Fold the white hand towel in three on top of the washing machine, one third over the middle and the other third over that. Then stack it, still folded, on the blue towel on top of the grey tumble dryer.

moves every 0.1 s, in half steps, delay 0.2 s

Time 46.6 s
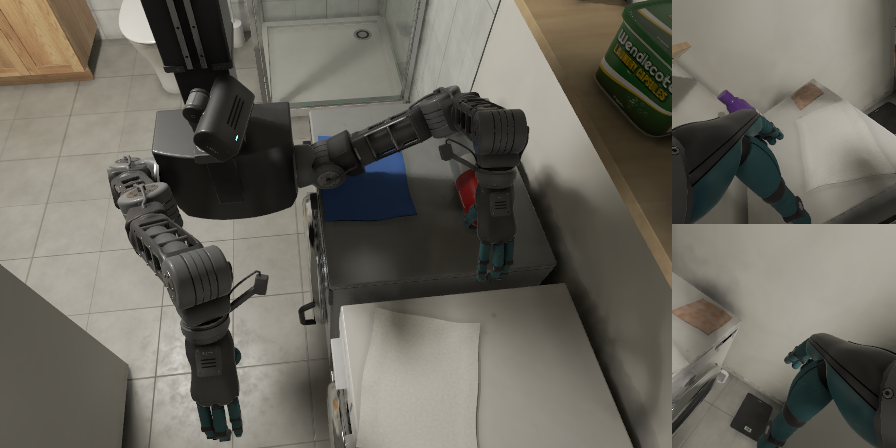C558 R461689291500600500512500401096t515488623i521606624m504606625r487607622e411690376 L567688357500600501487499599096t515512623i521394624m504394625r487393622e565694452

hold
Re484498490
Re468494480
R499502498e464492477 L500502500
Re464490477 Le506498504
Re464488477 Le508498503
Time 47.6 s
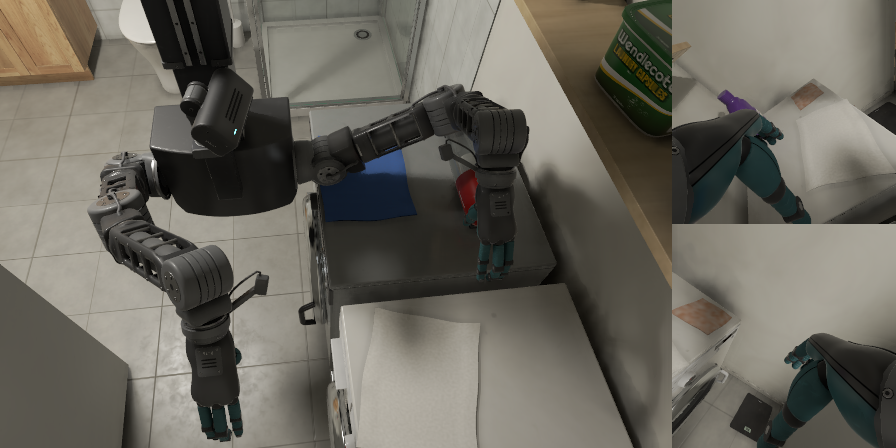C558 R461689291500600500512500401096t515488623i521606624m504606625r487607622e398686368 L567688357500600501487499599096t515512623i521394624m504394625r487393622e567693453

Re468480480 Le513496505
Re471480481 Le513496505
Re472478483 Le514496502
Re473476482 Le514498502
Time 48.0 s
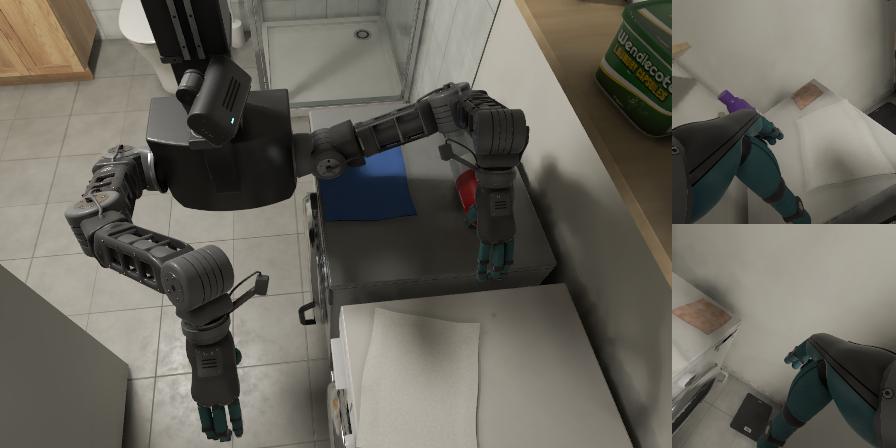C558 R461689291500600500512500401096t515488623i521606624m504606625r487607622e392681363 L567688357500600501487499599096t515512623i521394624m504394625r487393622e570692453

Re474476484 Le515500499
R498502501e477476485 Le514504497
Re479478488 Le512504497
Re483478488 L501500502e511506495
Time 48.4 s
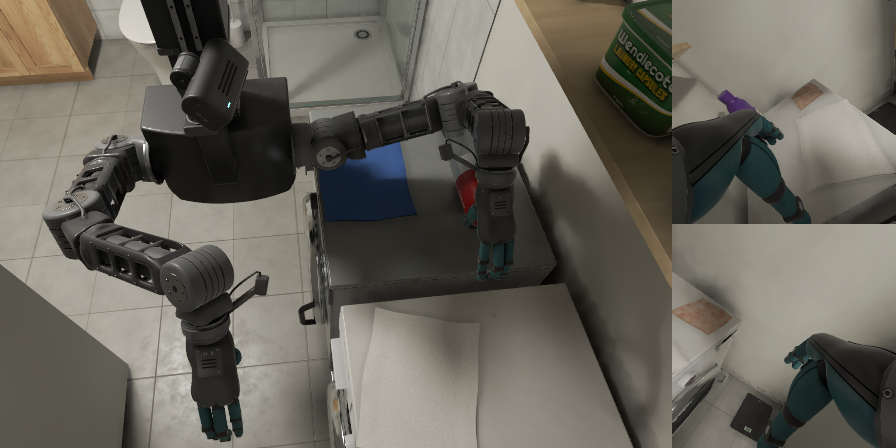C558 R461689291500600500512500401096t515488623i521606624m504606625r487607622e386676360 L567688357500600501487499599096t515512623i521394624m504394625r487393622e573692453

Re486478489 Le512508492
Re486478489 L502500499e511512490
Re486478489 Le509514487
Re487476491 L500500500e507518483
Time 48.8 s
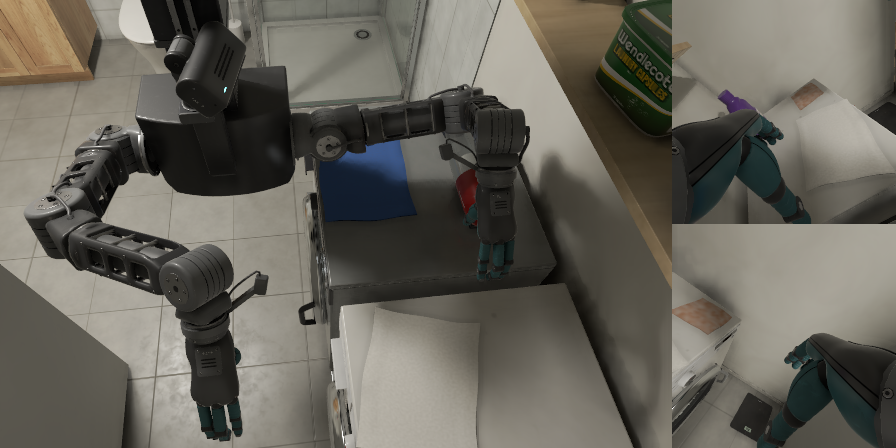C558 R461689292500600500512500401096t515488623i521606624m504606625r487607622e382671358 L567688357500600501487499599096t515512623i521394624m504394625r487393622e576694452

Re487476491 Le504522480
Re489478492 Le503522479
Re489478492 L500498500e500518482
Re489478492 Le497516484
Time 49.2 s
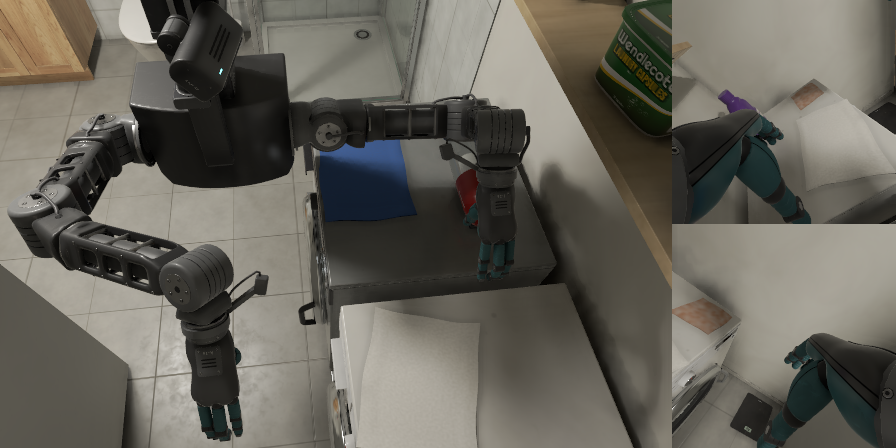C558 R461689291500600500512500401096t515488623i521606624m504606625r487607622e379666356 L567688357500600501488499599096t515512623i521394624m504394625r487393622e577699447

Re489476492 Le496514487
R500498500e490476494 Le493512490
Re493480495 Le493508495
Re496486495 Le494504496
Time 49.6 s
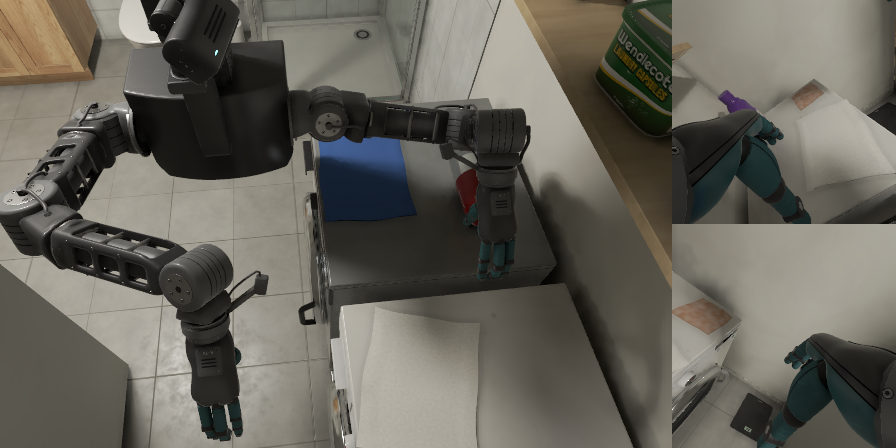C558 R461689291500600500512500401096t515488623i521606624m504606625r487607622e377661354 L567688357500600501488499599096t515512623i521394624m504394625r487393622e576702444

Re496490497 L502498499e496500500
hold
Re499492498 L500498500e497500499
Le497500499
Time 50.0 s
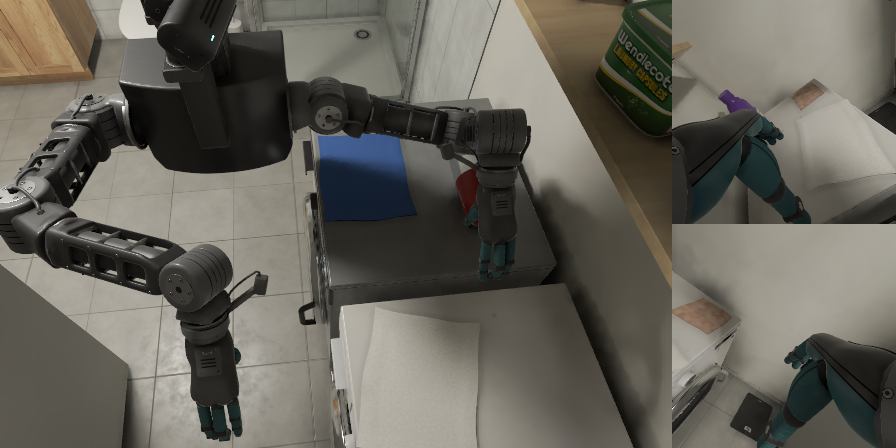C558 R461689291500600500512500401096t515488623i521606624m504606625r487607622e376659353 L567688357500600501488499599096t515512623i521394624m504394625r487393622e575702444

hold
hold
hold
hold
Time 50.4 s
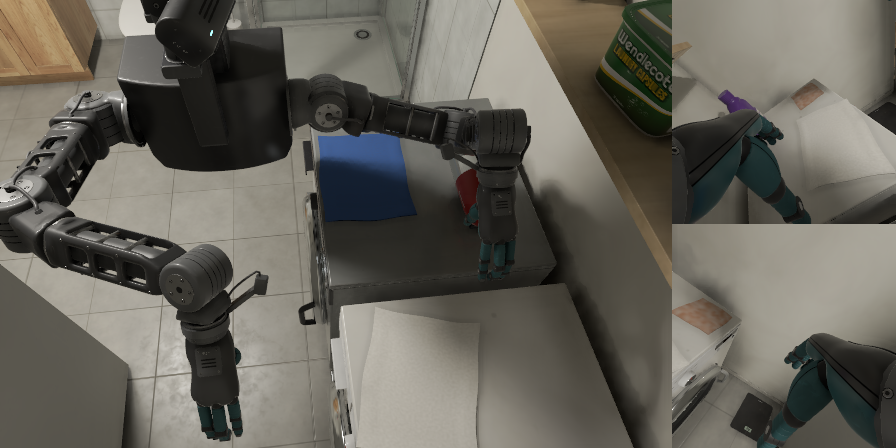C558 R461689292500600500512500401096t515488623i521606624m504606625r487607622e376658353 L567688357500600501488499599096t515512623i521394624m504394625r487393622e574703443

hold
L499500498
L497500495
L493502490497502499500
L490504485497504499500e500496491
L488506479500506500500e501494488
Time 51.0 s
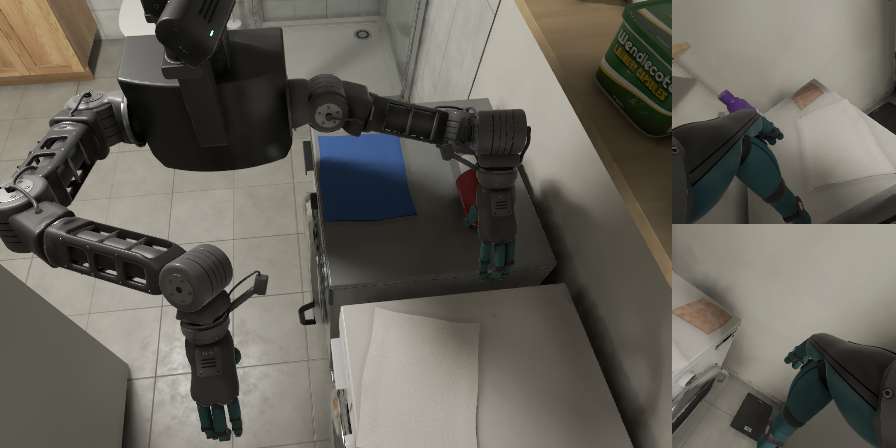C558 R461689291500600500512500401096t515488623i521606624m504606625r487607622e376658353 L567688356500600501488499599096t515512623i521394624m504394625r487393622e575702443

L487504478500506500500e502490490
L483506475499506498500e502488490
L482510473499508498500e502488490
L481510469499508498500e502490490
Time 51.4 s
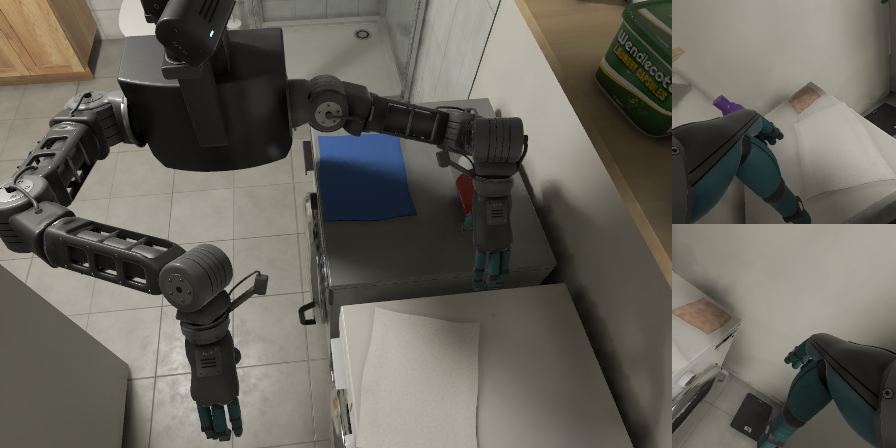C558 R461689291500600500512500401096t515488623i521606624m504606625r487607622e376658353 L564689351501600500492500600096t515512623i521394624m504394625r487393622e575700441

L481512469499508498500e502486490
L481514467499508498500e502486490
L481516467499508498500e502486490
L481518467499508498500e502482490
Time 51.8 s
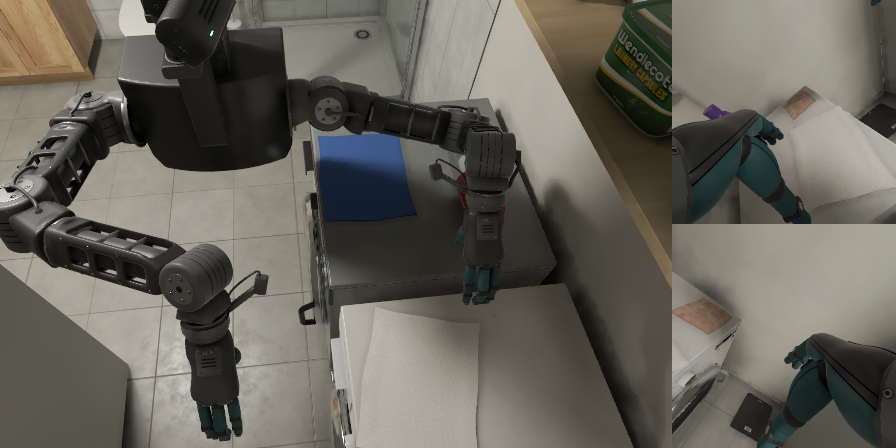C558 R461689291500600500512500401096t515488623i521606624m504606625r487607622e376658353 L560692345502600500498500600096t515512623i521394624m504394625r487393622e575697439

L485522469501508497500e502480490
L488524470501506497500e503482496
L493526472500506500500e503480501
L496528473500504500500e504476503
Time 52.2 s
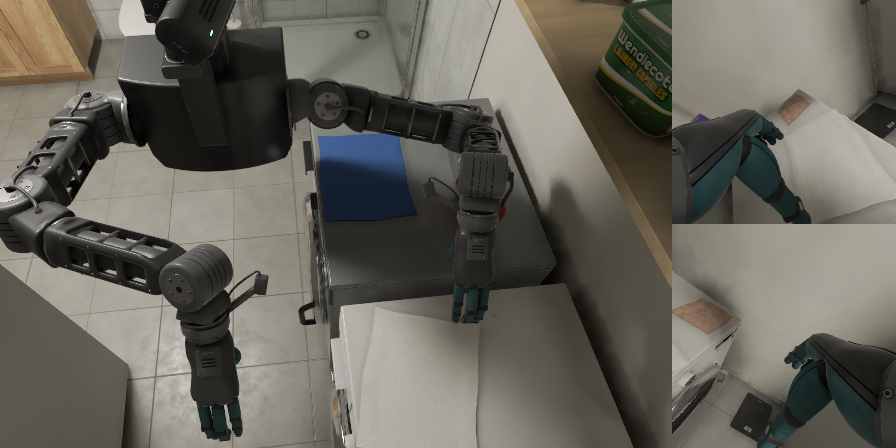C558 R461689291500600500512500401096t515488623i521606624m504606625r487607622e376658353 L556696338504600501504499600096t515512623i521394624m504394625r487393622e576693437

L499530476499504498500e503478501
L504532480e503480505
L507534483e503482510
L514536487500500500500e503482510
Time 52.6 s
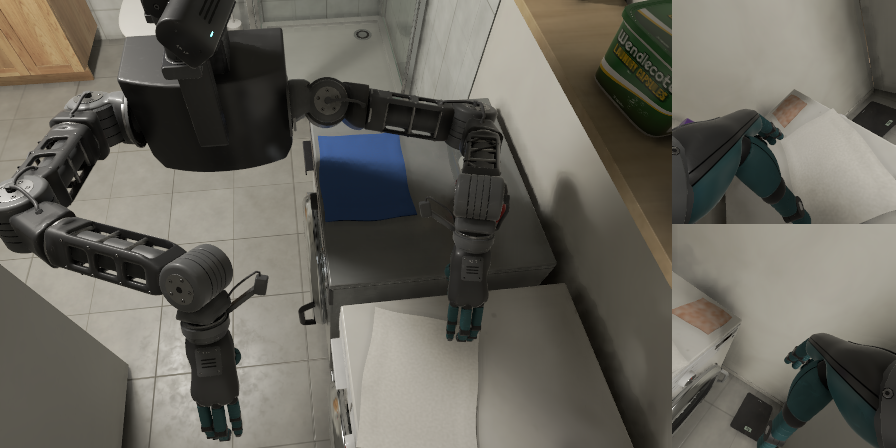C558 R461689291500600500512500401096t515488623i521606624m504606625r487607622e376658353 L556703332505600501507499600096t515512623i521394624m504394625r487393622e576688437

L517538489e503484510
L521538492500498500500e503486512
Re501500502 L522538496501496502500e502486513
L523538498501496502500e503490512
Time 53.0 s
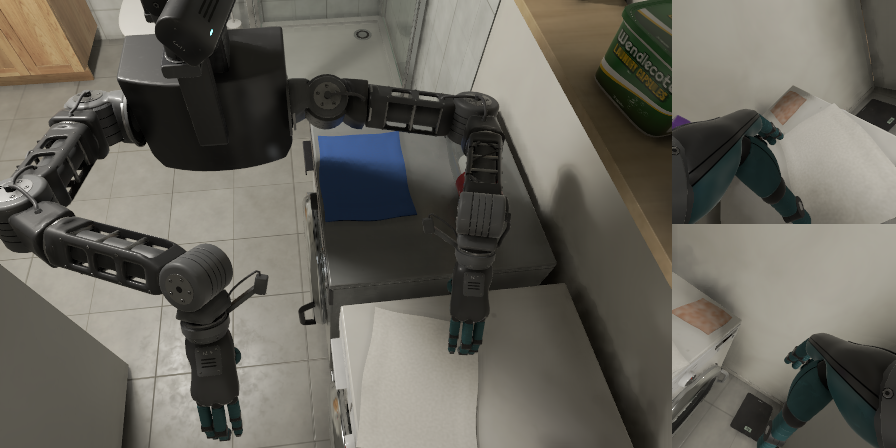C558 R461689291500600500512500401096t515488623i521606624m504606625r487607622e376658353 L559711330506600501507499600096t515512623i521394624m504394625r487393622e577685439

L526536498498496501500e502494513
L526540503499496503500e503494514
L527538505499496503500e501494515
L525536506499496503500e503498514
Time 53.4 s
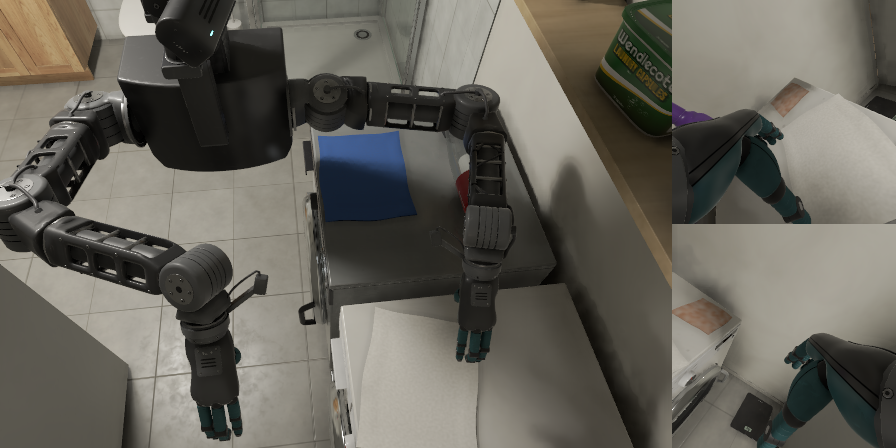C558 R461689291500600500512500401096t515488623i521606624m504606625r487607622e376657353 L564719329504600501504499600096t515512623i521394624m504394625r487393622e577683442

L523534506499494503500e502500513
L521532507e501502511
L521530507501496502500e501498511
L519526506499496503500
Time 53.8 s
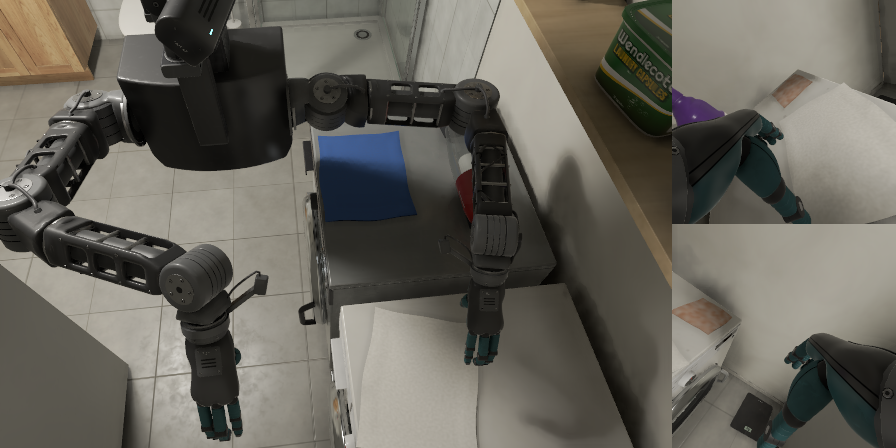C558 R461689291500600500512500401096t515488623i521606624m504606625r487607622e376657353 L570727331502600500501500600096t515512623i521394624m504394625r487393622e577683445

L516522506499496503500
L512520505
L509516505500498500500
L508512503498498501500
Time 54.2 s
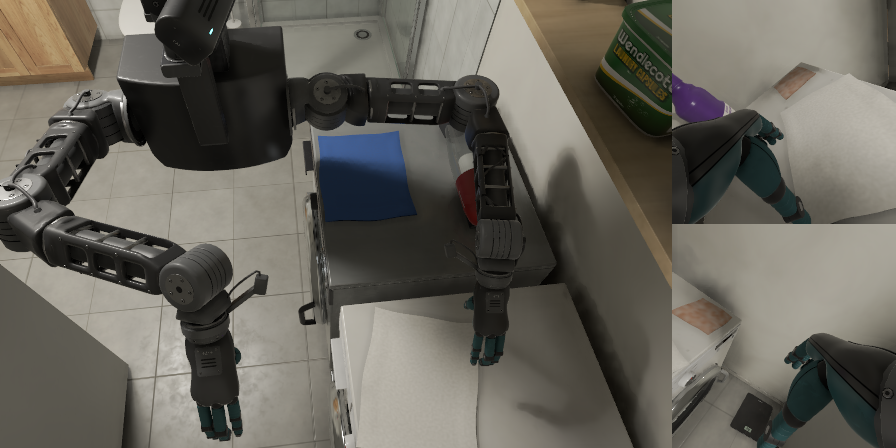C558 R461689292500600500512500401096t515488623i521606624m504606625r487607622e376657353 L574732332501600500498500600096t515512623i521394624m504394625r487393622e577683446

L505508502
hold
hold
hold
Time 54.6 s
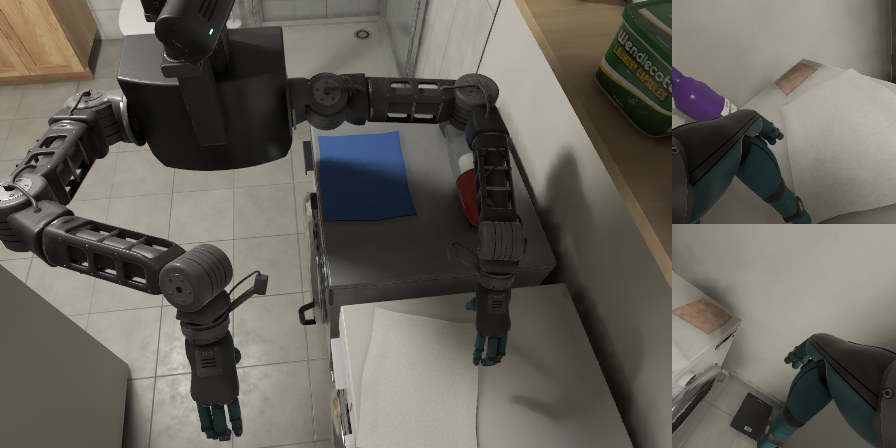C558 R461689291500600500512500401096t515488623i521606624m504606625r487607622e376657353 L575735333500600500497500600096t515512623i521394624m504394625r487393622e577683447

hold
L495500494 B500500503
L487500486500502500500 B500501506
L482498482500504500500 B500502509
L477498476500504500500 B500502512
L473500471500506500500 B500502514
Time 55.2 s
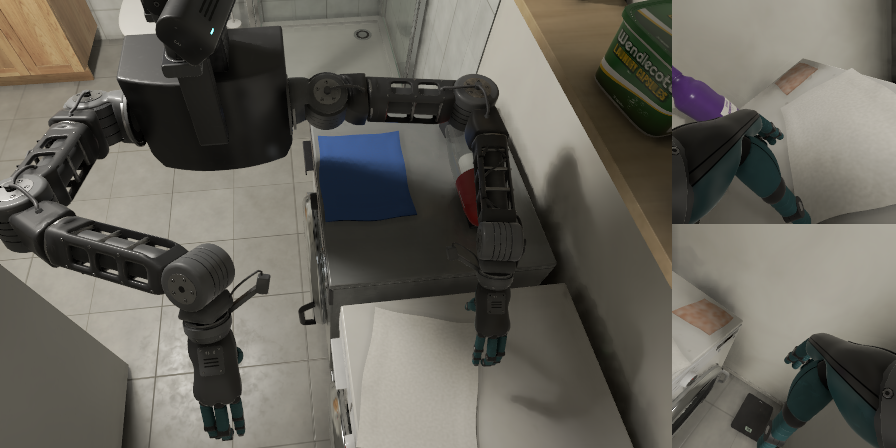C558 R463689292500600500513500401096t515488623i521606624m504606625r487607622e378657352 L575735332500600500497500600096t515512623i521394624m504394625r487393622e577684447

L465500466500508500500 B500502516
L464500462500508500500 B500503519
L460500459500508500500 B500503521
L457500458500508500500 B500504521
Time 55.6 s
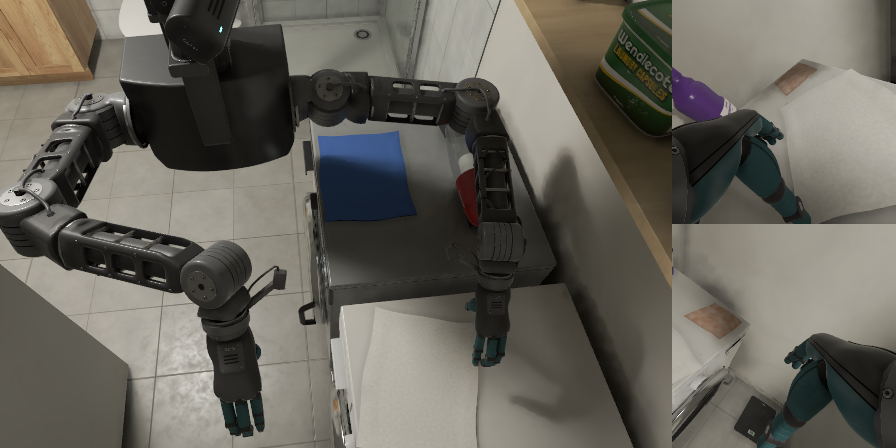C558 R471689294500600500517500402096t515488623i521606624m504606625r487607622e383657350 L574734332500600500497500600096t515512623i521394624m504394625r487393622e578686447

L454500456500508500500 B501504522
L455500458500510500500 B501503522
L457498457500510500500 B500503522
L456502459500508500500 B500503522
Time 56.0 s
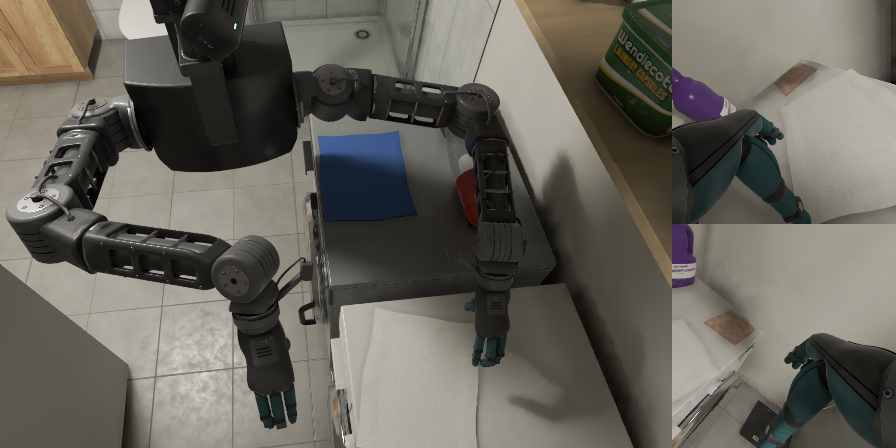C558 R483689296500600500524500403096t515488623i521606624m504606625r487607622e392657347 L574735332500600500497500600096t515512623i521394624m504394625r487393622e579690446

L460500459500508500500 B500503521
L464498462500508500500 B501503519
L467500469500506500500 B501503517
L473500471500506500500e495500471 B500503514
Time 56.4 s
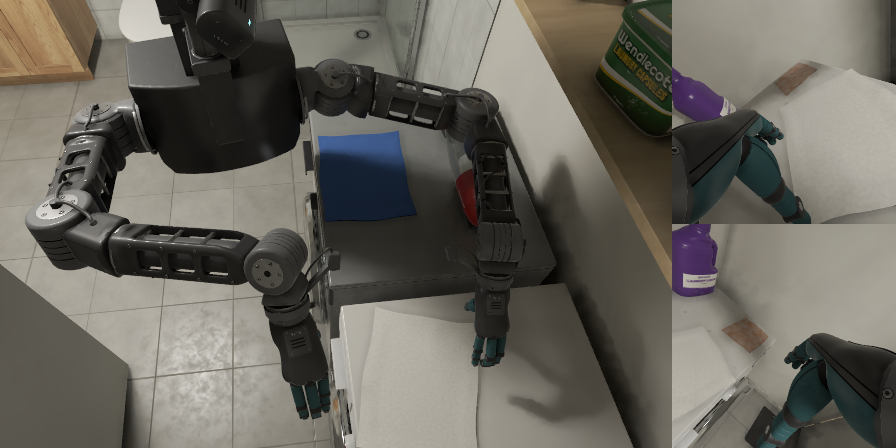C558 R494689300500600500530500405096t515488623i521606624m504606625r487607622e400657344 L574734332500600500497500600096t515512623i521394624m504394625r487393622e579693446

L477502480 B500502512
L482500482498504501500 B501501509
L488500488 B500501506
L495500494
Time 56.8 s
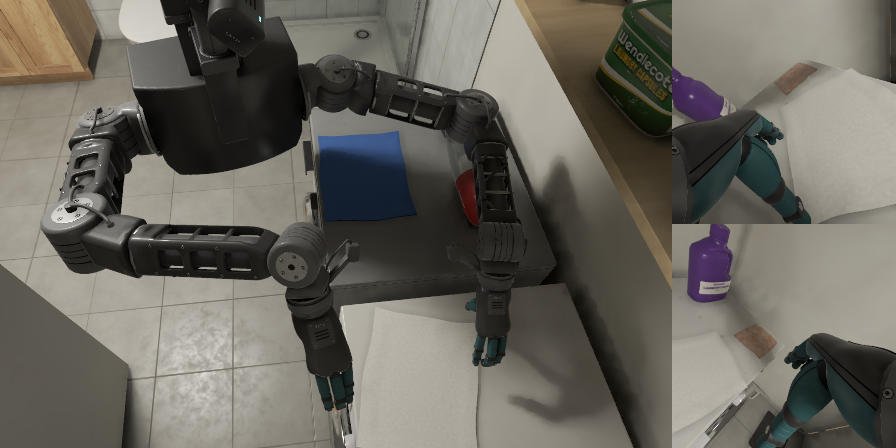C558 R501689303500600500534500406096t515488623i521606624m504606625r487607622e404657343 L575735332500600500497500600096t515512623i521394624m504394625r487393622e579693446

hold
hold
hold
hold
